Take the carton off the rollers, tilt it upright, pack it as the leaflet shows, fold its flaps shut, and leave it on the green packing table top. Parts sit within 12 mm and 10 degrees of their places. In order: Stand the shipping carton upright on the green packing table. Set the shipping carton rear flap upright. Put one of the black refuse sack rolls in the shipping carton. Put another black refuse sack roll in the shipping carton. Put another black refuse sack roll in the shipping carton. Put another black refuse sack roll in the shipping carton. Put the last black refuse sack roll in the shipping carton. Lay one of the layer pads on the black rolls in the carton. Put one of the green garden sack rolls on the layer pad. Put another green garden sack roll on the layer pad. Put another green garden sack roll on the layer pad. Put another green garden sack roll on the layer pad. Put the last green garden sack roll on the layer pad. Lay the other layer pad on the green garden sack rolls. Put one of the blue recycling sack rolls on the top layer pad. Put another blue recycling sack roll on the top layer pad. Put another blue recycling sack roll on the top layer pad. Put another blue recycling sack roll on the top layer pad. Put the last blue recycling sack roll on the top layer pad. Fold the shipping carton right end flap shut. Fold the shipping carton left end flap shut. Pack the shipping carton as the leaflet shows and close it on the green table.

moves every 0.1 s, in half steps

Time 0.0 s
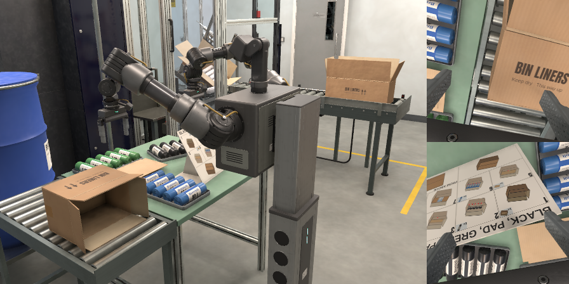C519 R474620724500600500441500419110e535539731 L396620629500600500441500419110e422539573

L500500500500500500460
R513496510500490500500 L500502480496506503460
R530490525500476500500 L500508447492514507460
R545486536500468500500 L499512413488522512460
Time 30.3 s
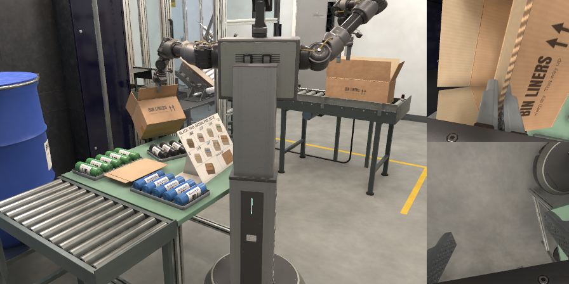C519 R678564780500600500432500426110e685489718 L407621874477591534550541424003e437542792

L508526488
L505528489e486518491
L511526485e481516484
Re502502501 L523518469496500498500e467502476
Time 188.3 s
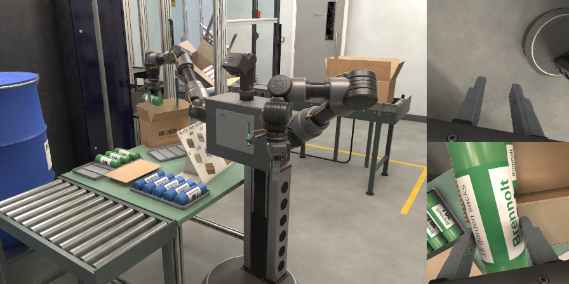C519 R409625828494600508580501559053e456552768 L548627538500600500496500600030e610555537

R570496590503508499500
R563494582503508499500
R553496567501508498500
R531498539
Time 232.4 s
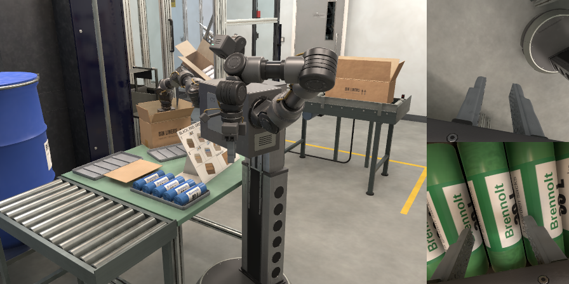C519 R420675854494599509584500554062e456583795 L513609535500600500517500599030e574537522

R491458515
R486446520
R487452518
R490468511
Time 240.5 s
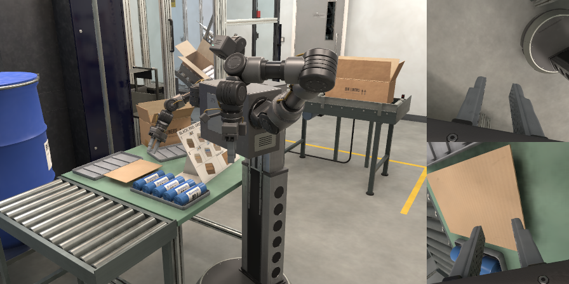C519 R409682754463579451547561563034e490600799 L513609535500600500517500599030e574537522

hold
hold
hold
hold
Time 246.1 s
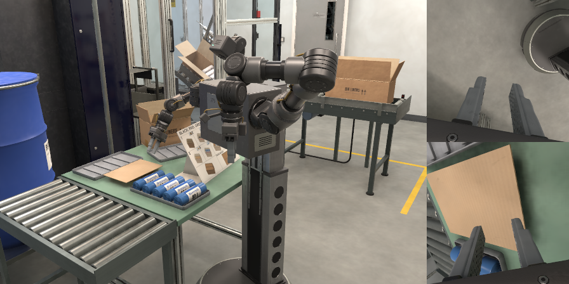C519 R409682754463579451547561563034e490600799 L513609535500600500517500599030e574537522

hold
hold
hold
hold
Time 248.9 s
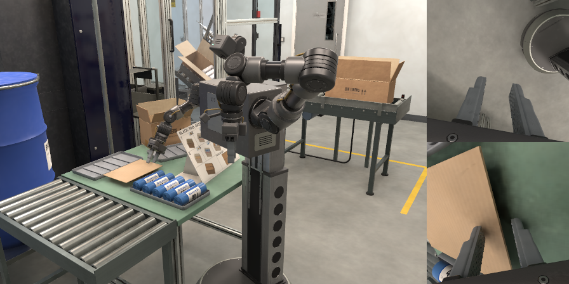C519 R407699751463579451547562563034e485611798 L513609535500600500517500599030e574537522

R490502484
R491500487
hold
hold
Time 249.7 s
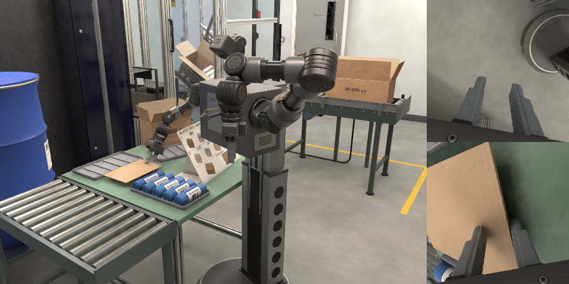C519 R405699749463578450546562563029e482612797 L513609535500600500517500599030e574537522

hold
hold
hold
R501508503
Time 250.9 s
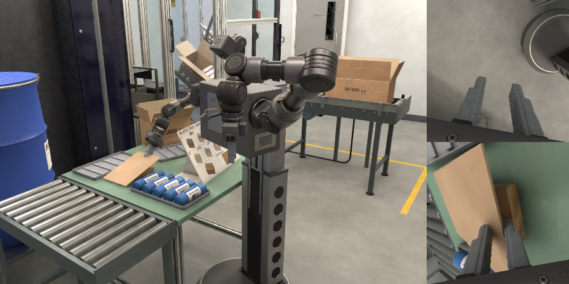C519 R404685747462577448545564562016e485607798 L513609535500600500517500599030e574537522

R482422476e478462505
R476416467
R469414457
R465414453
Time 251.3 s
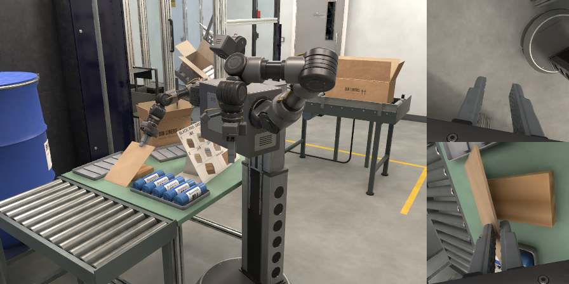C519 R398667740462577449546564562007e481600799 L513609535500600500517500599030e574537522

R466412451e441468499
R469412457e446472497
R481404480504500497500e465472499
R494400508
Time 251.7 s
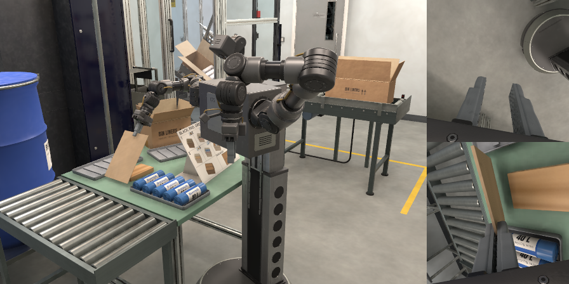C519 R393648734463578450546562563002e473594799 L513609535500600500517500599030e574537522

R505412546499504502500
R511434576496506503500
R512452598493506506500
R510464606493506506500e561494502
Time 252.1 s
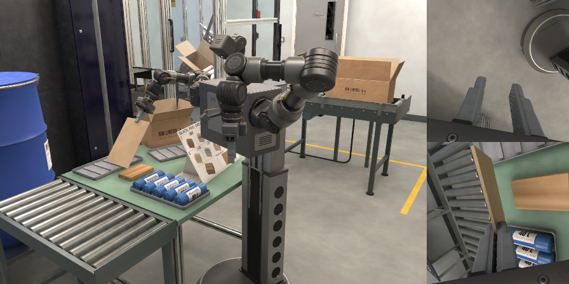C519 R395636749459576449547565559002e482589800 L513609535500600500517500599030e574537522

R511472609495508506500
R510472606495508506500
R511472609495508506500
R512472607493508506500
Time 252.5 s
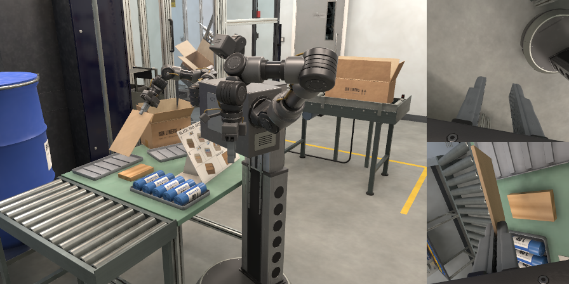C519 R397630771453572448547570554002e491587799 L513609535500600500517500599030e574537522

R511472609493508506500
R510472606495508506500
R510472606495508506500
R512472607495508506500
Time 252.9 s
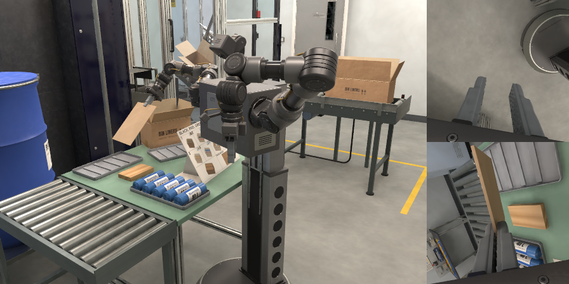C519 R400624793448567447547574548002e493580799 L513609535500600500517500599030e574537522

R512472607495508506500
R512470607495508506500
R509472608494508504500
R507474607494508504500
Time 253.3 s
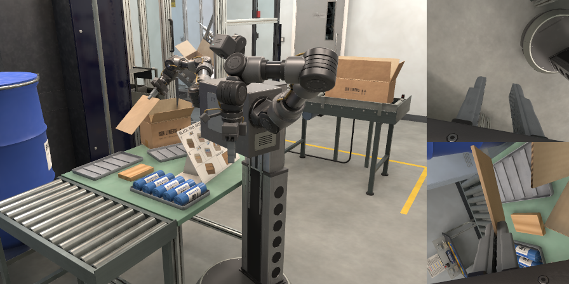C519 R402618815443563447546578542002e486570797 L513609535500600500517500599030e574537522

R509478608493510506500
R509480608495510506500
R510486597495508506500
R508494579
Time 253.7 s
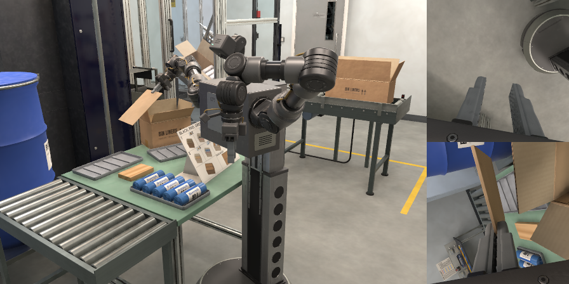C519 R404614835437558448545581537002e467569796 L513609535500600500517500599030e574537522

R503500546
R500502515
R500500500499502502500
hold
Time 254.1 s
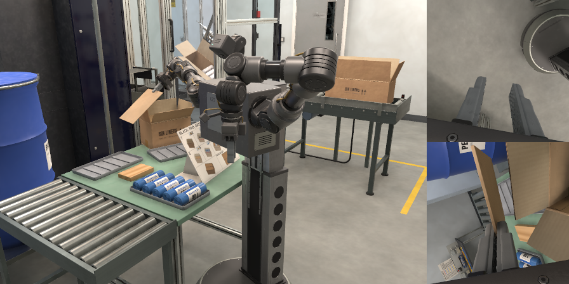C519 R405614839436557449545582536002e461576796 L513609535500600500517500599030e574537522

hold
hold
hold
R498496499 L500494500
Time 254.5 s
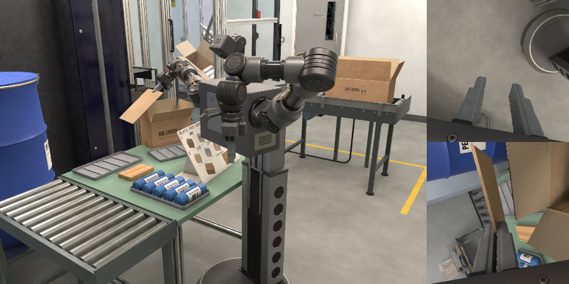C519 R405614839436557449545582536002e461576796 L513609535500600500517500599030e574537522

R501482498e496486498 L501482498e499484502
R503466499e496470498 L501468498e500468500
R502452501e498456499 L500454500e500454500
R500446500e500452500 L502446501e501450503
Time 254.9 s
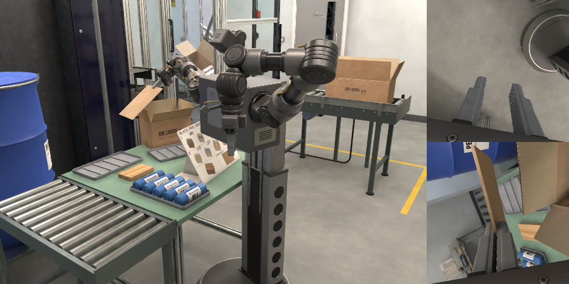C519 R405606839436557449545582536002e461570796 L513602535500600500517500599030e574531522

R500446500e500452500 L500446500e501450503
R500452500e500454500 L500452500e499454502
R500456500e500456500 L500456500e498456499
R500454500e500454500 L500454500e500456500
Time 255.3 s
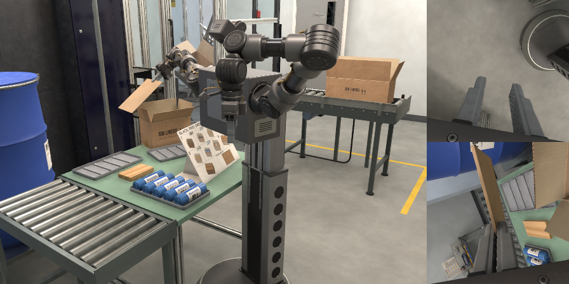C519 R405596839436557449545582536002e461561796 L513592535500600500517500599030e574522522

R500454500e500454500 L500454500e500454500
R500454500e500454500 L500454500e500454500
R501454498e500454500 L500456500e500454500
R501456498e500454500 L500456500e500456500
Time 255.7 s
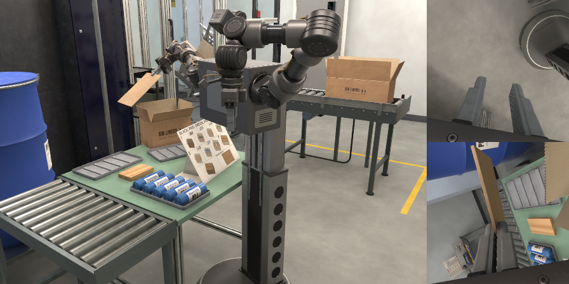C519 R405587839436557449545582536002e461551796 L513582535500600500517500599030e574512522

R500458500e500458500 L501458498e500458500
R500458500e500458500 L501460498e501458498
R500466500e502460501 L500468500e500460496
R500480500e502474501 L500482500e500474496
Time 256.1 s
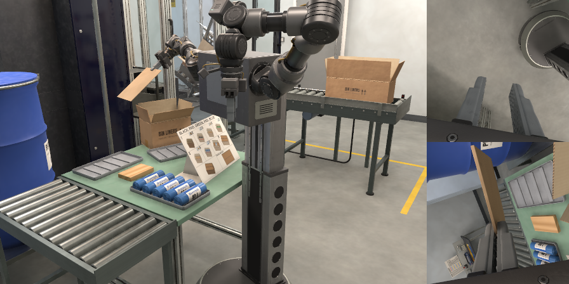C519 R405580839436557449545582536002e461543796 L513575535500600500517500599030e574504522

hold
hold
L500498500
hold
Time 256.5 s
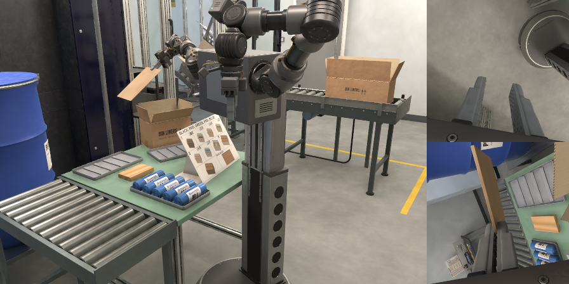C519 R405579839436557449545582536002e461542796 L513575535500600500517500599030e574503522

hold
hold
B498500503
B490500515
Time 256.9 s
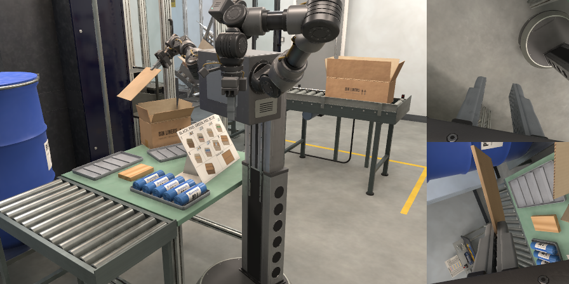C519 R404579839436557449545582536002e461542796 L514575535500600500516500599030e574503522

B478499533
R504500500 L507498503 B466498553
R508498502 L515496505 B458497566
B453497571
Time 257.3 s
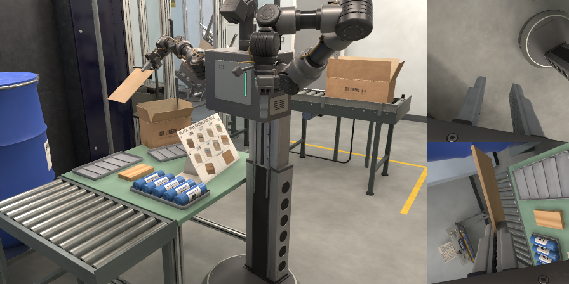C519 R391579827444557440539582542002e455541793 L544575542500600500502500600030e600503535

R504498502 B453497569
B458497563
B467498552
R494502499 B478499533
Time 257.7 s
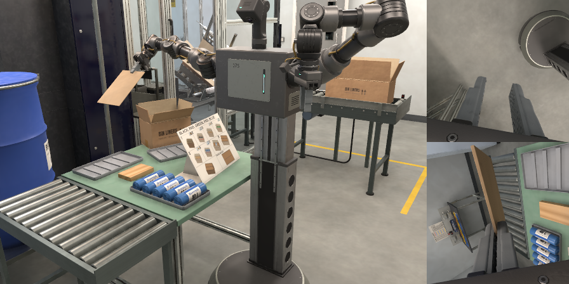C519 R380579813454557432532582547002e446541788 L574574555500600500487500599030e635503560

R496500498 L492502494
R498500499 L492502494 B498499493
B502499474
R500500500 B503499456
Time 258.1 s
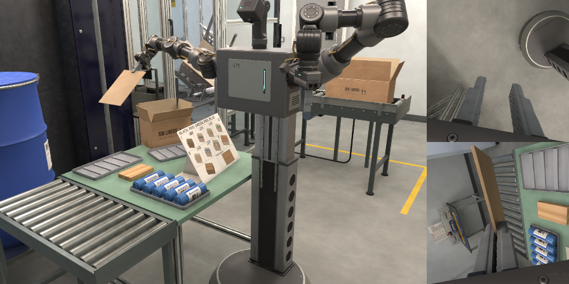C519 R383579817453558433533582547002e447542790 L572575555500600500488500599030e636503561

R504500506 L499498502 B503499442
L500498504 B503499432
R504500506 L500498504 B504499427
B505499426
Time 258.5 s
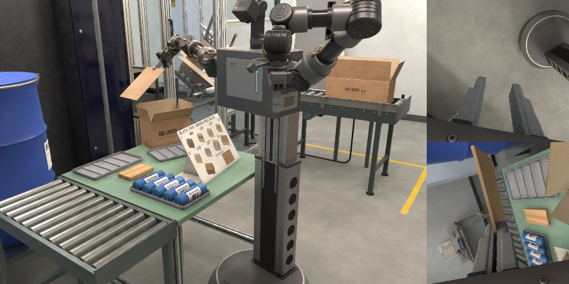C519 R411579848441557443541582540002e468542807 L546574555500600500508500600030e611502548

R499498497 B504499427
B503499434
B503499447
R502500501 B503499460
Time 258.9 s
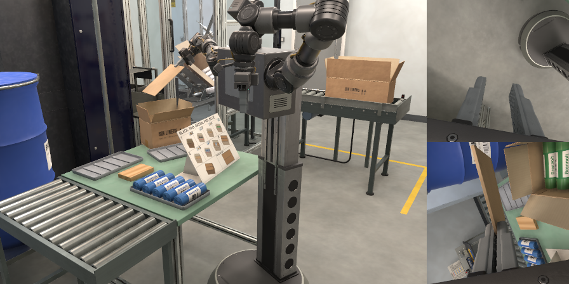C519 R438579868433557453547582533002e491542821 L524575557500600500524500597030e584502539

B501499477
R495498496 L502500496
R494498493
hold
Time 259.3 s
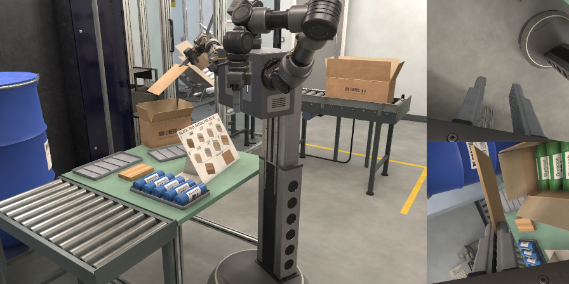C519 R445579872431557456548582531002e496541823 L519574558500600500528500596030e578502538

hold
L502500501
hold
hold
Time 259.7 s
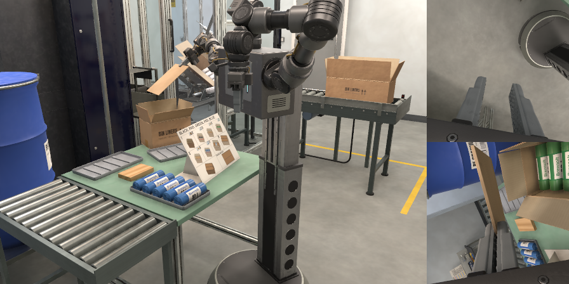C519 R445579872431557456548582531002e497541823 L520574558500600500527500596030e579503538

hold
hold
B500500500
hold
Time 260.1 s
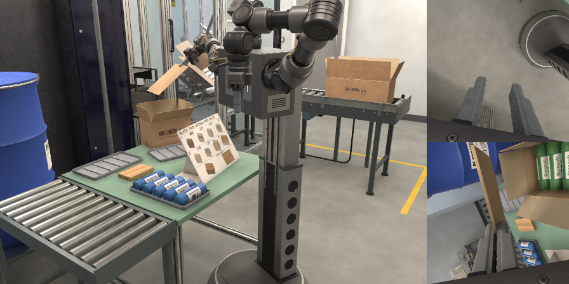C519 R445579872431557456548582531002e497541823 L520575558500600500527500596030e579503538

hold
hold
R500516500
R502532501
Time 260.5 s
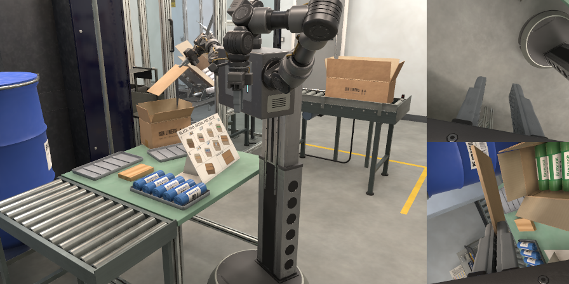C519 R445581872431557456548582531002e497542823 L520575558500600500527500596030e579503538

R501542503
R501540503
R499526502
hold
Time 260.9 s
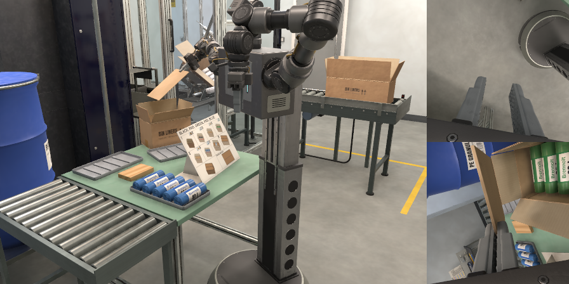C519 R445588873431557456548582531002e497546824 L520574558500600500527500596030e579503538

hold
hold
hold
hold
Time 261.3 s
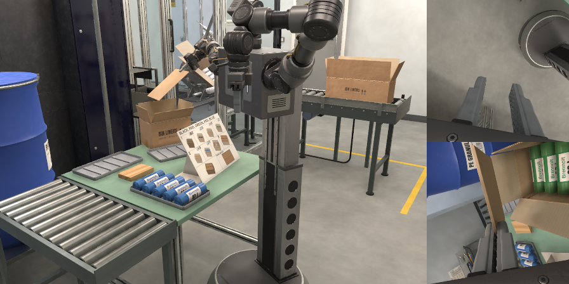C519 R445588873431557456548582531002e497546824 L520575558500600500527500596030e579503538

R502498501
hold
hold
hold
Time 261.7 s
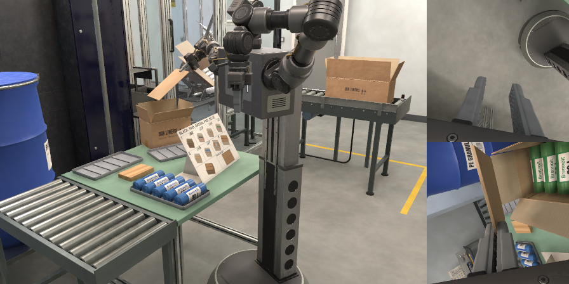C519 R446588873431557456548582531002e497546824 L520575558500600500527500596030e579503538

hold
hold
hold
hold
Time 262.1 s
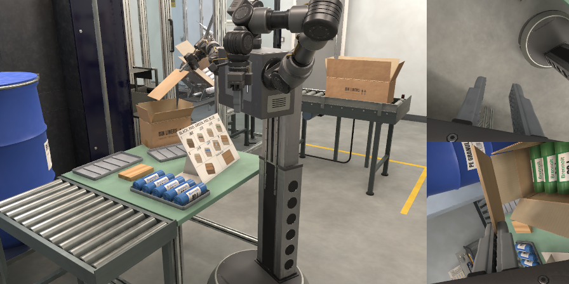C519 R446588873431557456548582531002e497546824 L520575558500600500527500596030e579503538

hold
hold
hold
hold
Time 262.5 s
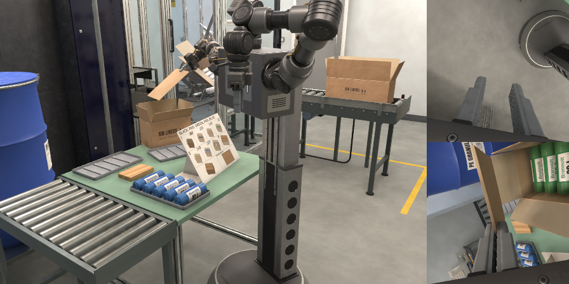C519 R446588873431557456548582531002e497546824 L520575558500600500527500596030e579503538

hold
hold
hold
hold
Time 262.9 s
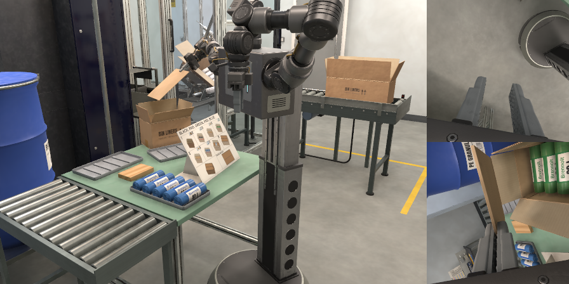C519 R446588873431557456548582531002e497546824 L520575558500600500527500596030e579503538

hold
R487524494503500495500
R475552488504500491500
R463576485508500488500
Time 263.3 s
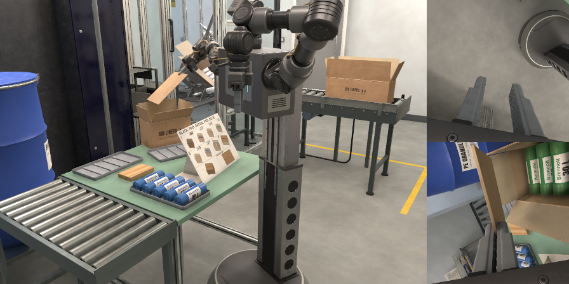C519 R442594871433561457551580532002e497546824 L520575558500600500527500596030e579503538

R458584485511500485500e477516498
R457578482509500485500
R460566481509500486500
R462556482509500486500
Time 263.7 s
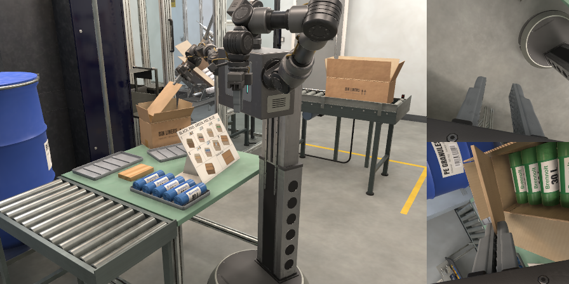C519 R434609868439570461559572537002e492549823 L520575558500600500527500596030e579503538

R461552480509500486500
R456548475509500486500
R451546473510500487500
R460540477507500490500
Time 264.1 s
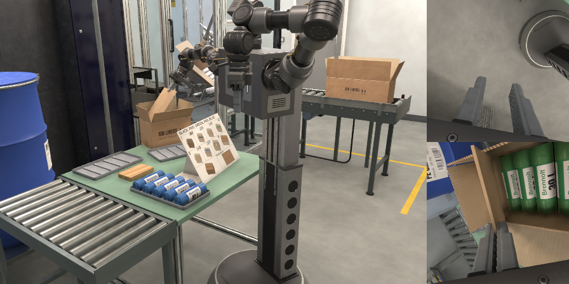C519 R425619863446577466565564542002e488551822 L520575558500600500527500596030e579503538

R471534482505500494500
R485528489
R492524494501500498518
R499514497
